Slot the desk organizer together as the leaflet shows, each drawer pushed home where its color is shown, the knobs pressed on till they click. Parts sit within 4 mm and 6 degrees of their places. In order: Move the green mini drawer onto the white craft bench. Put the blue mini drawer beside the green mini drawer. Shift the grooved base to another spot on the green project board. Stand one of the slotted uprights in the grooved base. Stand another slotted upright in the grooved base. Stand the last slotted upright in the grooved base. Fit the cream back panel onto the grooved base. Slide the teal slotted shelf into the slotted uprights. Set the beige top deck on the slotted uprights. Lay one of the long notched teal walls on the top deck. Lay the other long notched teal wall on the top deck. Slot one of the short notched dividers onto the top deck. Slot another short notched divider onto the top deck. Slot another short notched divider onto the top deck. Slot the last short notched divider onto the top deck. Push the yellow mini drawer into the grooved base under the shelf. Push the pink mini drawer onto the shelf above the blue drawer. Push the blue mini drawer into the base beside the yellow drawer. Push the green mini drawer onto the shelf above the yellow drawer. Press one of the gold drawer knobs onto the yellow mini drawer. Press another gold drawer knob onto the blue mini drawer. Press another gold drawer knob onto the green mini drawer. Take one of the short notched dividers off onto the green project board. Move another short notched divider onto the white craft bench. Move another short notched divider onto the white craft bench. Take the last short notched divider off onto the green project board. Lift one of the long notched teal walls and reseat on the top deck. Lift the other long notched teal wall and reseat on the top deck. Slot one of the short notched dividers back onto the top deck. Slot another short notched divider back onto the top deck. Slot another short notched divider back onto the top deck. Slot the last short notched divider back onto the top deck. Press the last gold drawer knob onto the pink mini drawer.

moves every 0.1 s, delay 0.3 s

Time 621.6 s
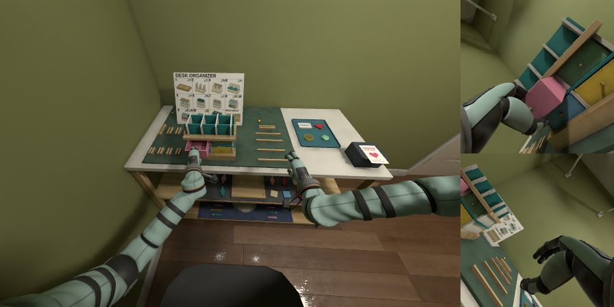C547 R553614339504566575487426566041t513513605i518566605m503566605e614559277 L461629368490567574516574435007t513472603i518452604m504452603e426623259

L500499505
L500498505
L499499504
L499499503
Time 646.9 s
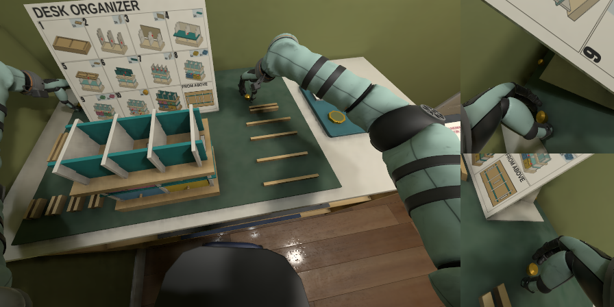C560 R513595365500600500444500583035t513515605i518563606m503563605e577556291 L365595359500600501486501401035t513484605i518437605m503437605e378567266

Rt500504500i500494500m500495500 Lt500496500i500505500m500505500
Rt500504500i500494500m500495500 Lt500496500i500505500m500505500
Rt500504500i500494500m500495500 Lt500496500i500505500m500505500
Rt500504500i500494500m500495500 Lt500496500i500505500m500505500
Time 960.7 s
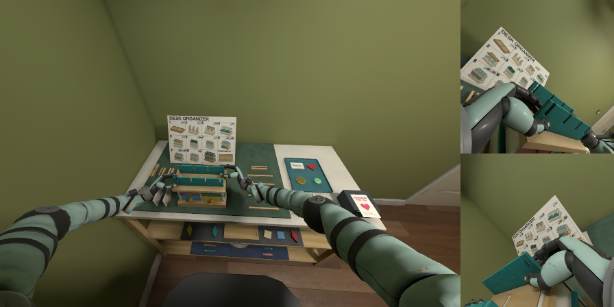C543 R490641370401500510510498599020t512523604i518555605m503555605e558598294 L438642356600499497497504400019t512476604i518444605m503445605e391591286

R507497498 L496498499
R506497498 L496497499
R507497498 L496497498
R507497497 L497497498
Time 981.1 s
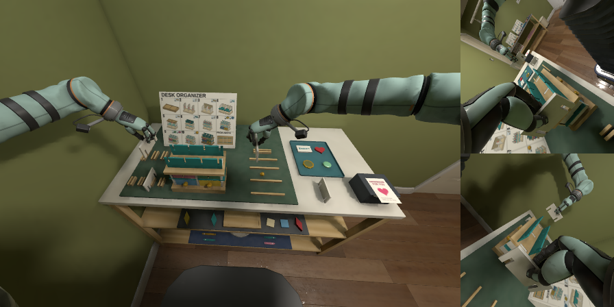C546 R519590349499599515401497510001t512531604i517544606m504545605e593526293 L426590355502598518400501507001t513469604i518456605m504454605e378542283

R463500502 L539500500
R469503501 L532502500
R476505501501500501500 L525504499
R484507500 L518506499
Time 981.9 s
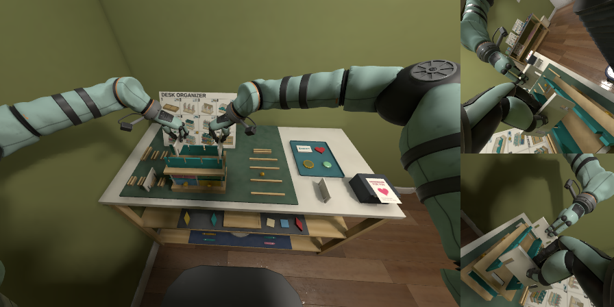C546 R489591353499599516401497510001t512531604i517544606m504545605e568527303 L454591356502598517400501507001t513469604i518456605m504454605e388544293

R501499498
Lt503486495i497510496
hold
hold
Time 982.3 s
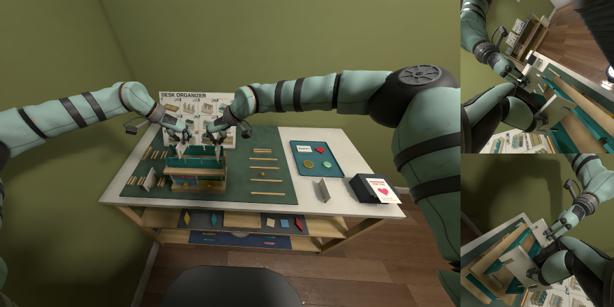C546 R487593353498599516401497510001t512531604i517544606m504545605e566528303 L456593355502598518400501507001t512470604i519457605m504454605e388545294

hold
R502498498 Li500512495m499503499
L502498498
hold
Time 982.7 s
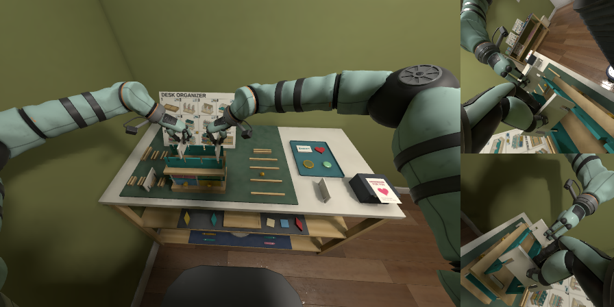C546 R487593353498599516401497510001t512531604i517544606m504545605e566528303 L456593355502598518400501507001t512469604i516456605m504455605e388545294

hold
hold
R502498499500500501500 L501499499500499500500
R502499499500500502500 L501499499499498499500
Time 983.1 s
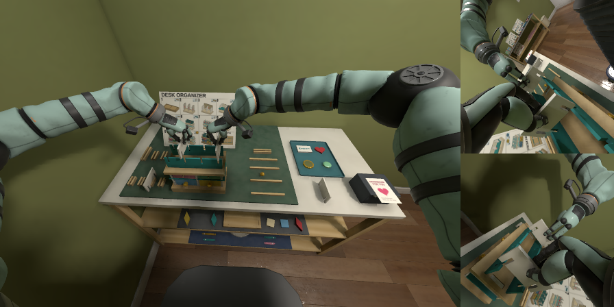C546 R487593353498599516401497510001t512531604i517544606m504545605e567528303 L456593355502598518400501507001t512470604i517457605m503455605e388545294

R502500499499500502500 L501499499499498499500
R502500500499499503500 L502500499499498499500
R501499500500499503500 L502500498499498498500
R501499499500499503500 L502500499499497498500
R501500499 L501500499499497499500
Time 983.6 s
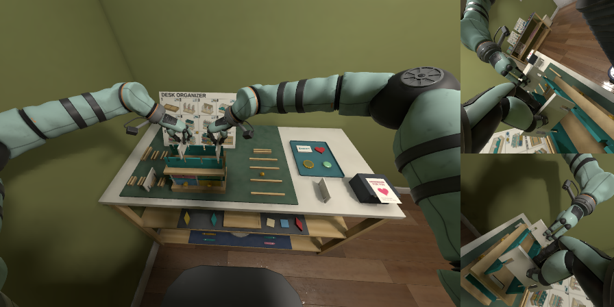C546 R488594353496599515401495510001t512531604i517544606m504545605e568529303 L456593355503599517400502505001t512470604i517457605m503455605e388545294

R501500499499499503500 L501500499499498499500e501499501
hold
L501498499500499499500
hold
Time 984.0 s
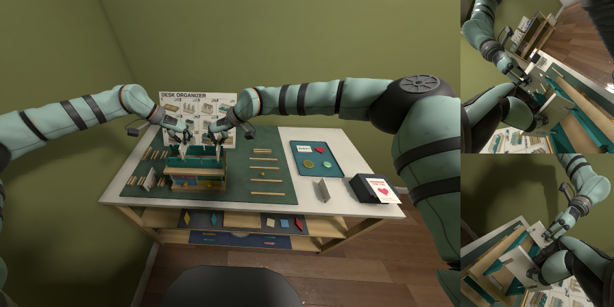C546 R488594354492599515401491509001t512531604i517544606m504545605e569532304 L457594355505599515400505501001t512470604i517457605m503454605e387546293

hold
hold
L501500498
R501499499
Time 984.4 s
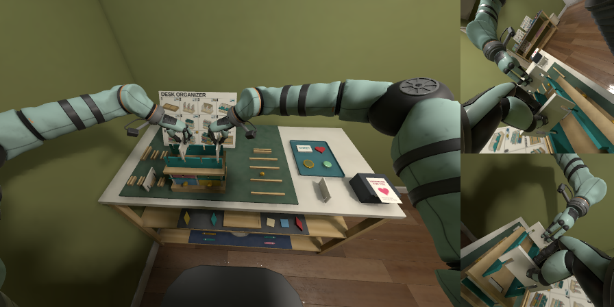C546 R487594353490599514401489508001t512531604i517544606m504545605e570533304 L457594355506599514400506499001t512470604i517457605m503454605e387545293

R501500498 L501500499
R501500498 L501500499500500499500
R501500498
R501501498 L501500498
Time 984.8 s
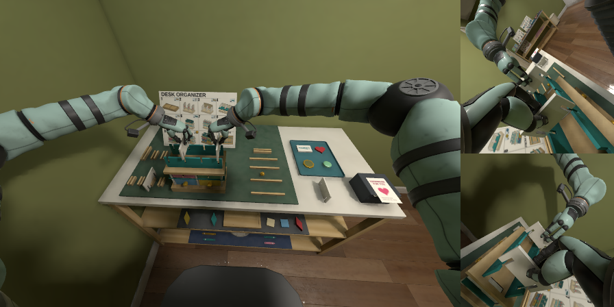C546 R487594353490599514401489508001t512531604i517544606m504545605e570533304 L457594355506599514400506499001t512470604i517457605m503454605e387546293

R501501499 L501501498
R501501499 L501501499
R501501499 L501500499
R501501499t501514495i500488495m500496498 L501500499
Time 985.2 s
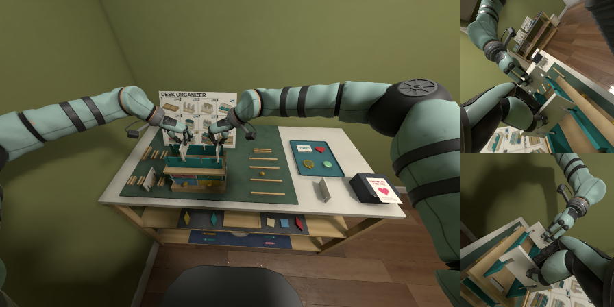C546 R488595353490599514401489508001t512531604i517544606m504545605e570534304 L457595355507599514400507499001t512470604i517457605m503454605e387546293

R501502498 L501502499
R501503498 L501503498t502486495i499512494m501502499
R501504498i498490496 L501504498
R501504499 L501504498
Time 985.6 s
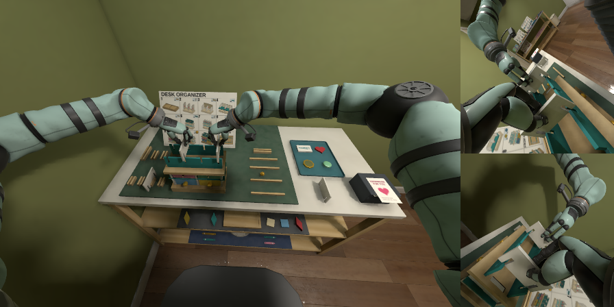C546 R487596353490599514401489508001t512531604i518544606m503546605e570534304 L457596355507599514400507499001t512470604i517457605m503454605e387547293

R502504499 L501504499i502513494
R502504498 L501504499t503487496m500504498
R501504498 L501504498
R501504499 L502504498
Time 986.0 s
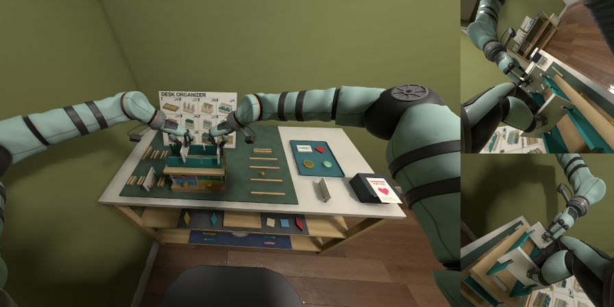C546 R488598353490599514401489508002t512531604i517544606m503546605e570536304 L457599355507599514400507499001t511469604i514456605m504455605e387548293

R501502499
R501500498t503514495i500489495 L501500499
hold
hold
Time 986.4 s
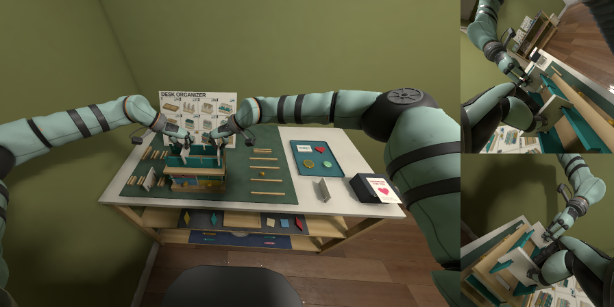C546 R488601353490599514401489508002t511531604i517544606m503546605e570537305 L457601355507599514400507499001t511470605i514457605m504455605e387549293

Lt503485495
R501498499501501500500 L501498498500500501500
R500498499501502501500 L501498498500500502500
R500498499500503501500 L502498499501500503500
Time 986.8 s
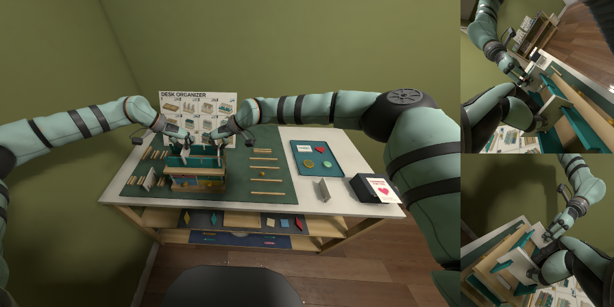C546 R488601353490599514401489508001t512531604i519543606m503546605e570537305 L457601355507599514400507499001t511470605i514457605m504455605e387549293

R501498499500503500500 L502498499501500503500
R501498499501502500500 L502498498500500503500
R501498498501502501500 L501499498500500503500
R501498498500502501500 L502499499501500503500
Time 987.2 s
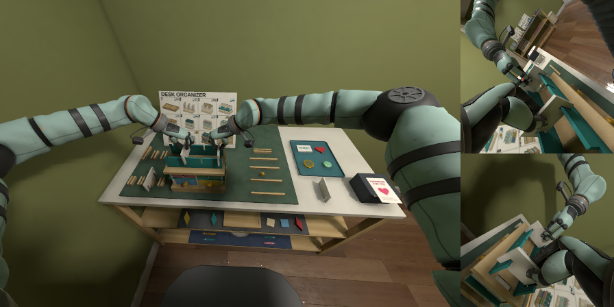C546 R487601354490598515401488512001t512531604i519543605m503546605e570537305 L457601355504599515400504499001t511470605i514457605m504455605e388548293

R501499499500503501500 L502498499501500503500
hold
hold
hold
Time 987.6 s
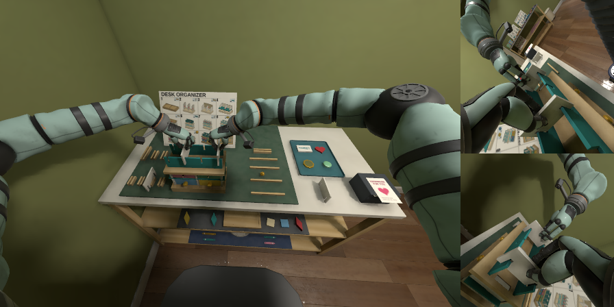C546 R487601354490598516402487515001t512531604i519543605m503546605e570535304 L457602355499599516400500499001t511470605i514457605m504455605e388547294

R501498498501500499500
L502499499499500501500
R500499498501501499500 L502499498498500501500i502511495m500502499
R500499498502501499500 L501499498498500500500
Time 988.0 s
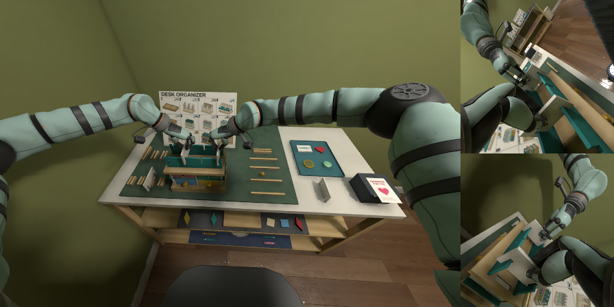C546 R487601354490598516402487516001t512531604i519543605m503546605e570535304 L457602355498599516400499499001t511470605i514457605m504455605e389547294

R501499498
R501500498500500499500 L500499498
L501500498
R501500499 L501501499
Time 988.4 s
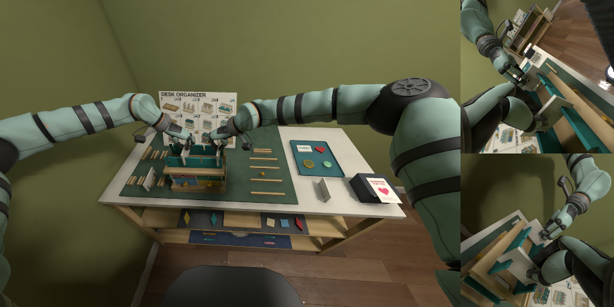C546 R487601353492598518402488516001t512531604i519543605m503546605e569533304 L457602355498599513400498499001t511470605i514457605m503455605e389547295

R501501499 L501501499
R501501499t504514495 L501501499
R502501498 L501502498
R501502498 L501502498
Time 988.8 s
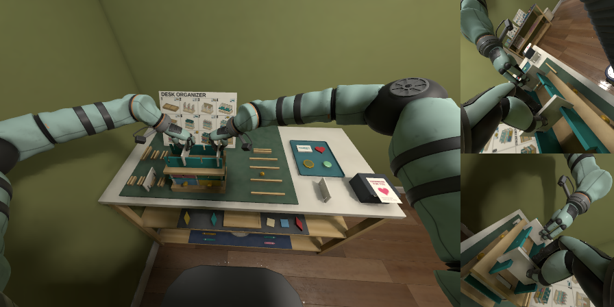C546 R487602354492598518402489516001t512531604i519543605m503546605e568533304 L457603355498599513400498499001t511470605i515457605m503455605e389547295

R501503499 L501502498
R501503499 L501503499
R501502498 L501503499
R501503498 L501503499
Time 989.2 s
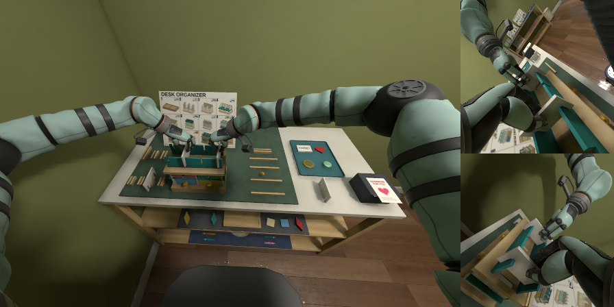C546 R487604353492598518402489516002t513531604i519543605m503546605e568534304 L457604355498599513400498499001t511470605i515457605m503455605e389548295

R501503498 L501503499
R501503498 L501503498
R501503498 L501503498
R501503499 L501503498
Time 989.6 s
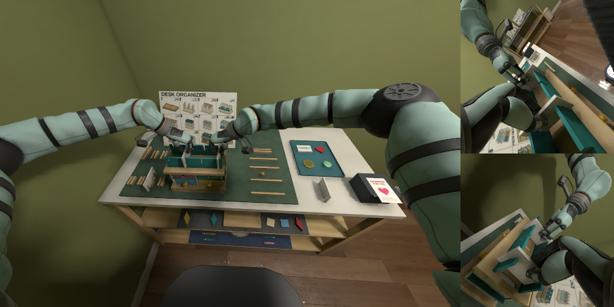C546 R487606353492598518402489516002t513531604i519543605m503546605e568535305 L457606355498599513400498499001t511470605i515457605m503455605e389549295

R501502499 L501502498
R501501498
R501500498 L501500499
R501500498
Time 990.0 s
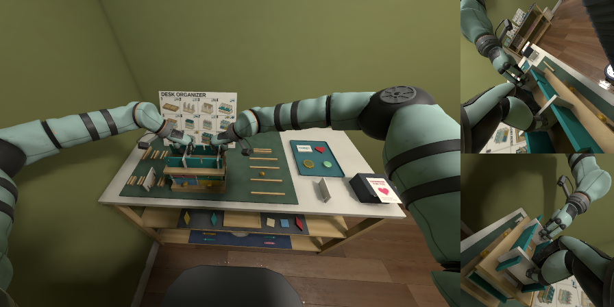C546 R488608354492598518402489516002t513531604i519543605m503546605e568536305 L457608354498599513400498499001t511470605i515457605m503455605e389550295

R501500498 L501500499
R501500498
hold
hold
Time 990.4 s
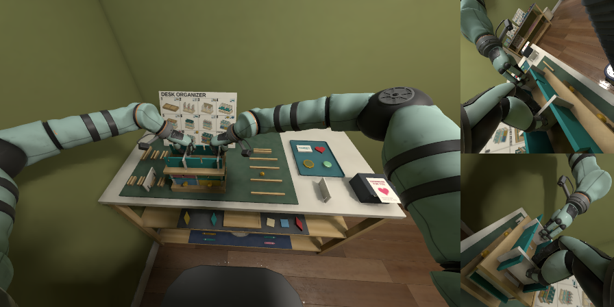C546 R488608353492598518402489516002t513531604i519543605m503546605e568537305 L457609355498599513400498499001t511470605i515457605m503455605e390550295

Rt502510497i498493497m500496498 L501500499t502489497i502508497m500501500
Rt500503499i499498499m500499499 Lt500497499i501502499
Rt500499500i500501500m500501500 Lt500501500i499499500m500499500
R501499499t500499500i501501500m500502500 Lt500501500i499499500m500499500
Rt501498500i501502500m500502500 Lt500502500i499498500m500498500
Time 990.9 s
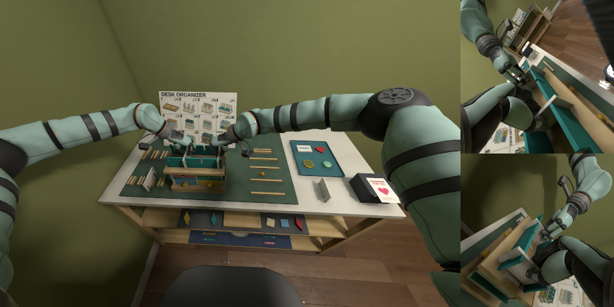C546 R487609353492598518402489516002t513530604i519543606m503546605e568537305 L457609355498599513400498499002t511470605i515457605m503455605e390551296

Rt501498500i500502500m500503500 Lt500502500i499498500m500497500
Rt500494500i500508500m500506500 Lt501506500i499491500m500493500
Rt500494500i499510500m500507500 Li501490500m500492500
Rt500497500 Lt502503499i502492500
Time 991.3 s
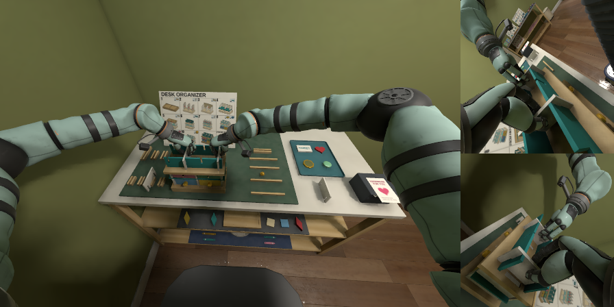C546 R488609353492598518402489516005t513529604i519545606m503548605e568537305 L457610355498599513400498499005t510472605i515455605m503454605e390551295

Rt500499500i499504500
Lt501500500i502498501
Lm500499500
Li502500500
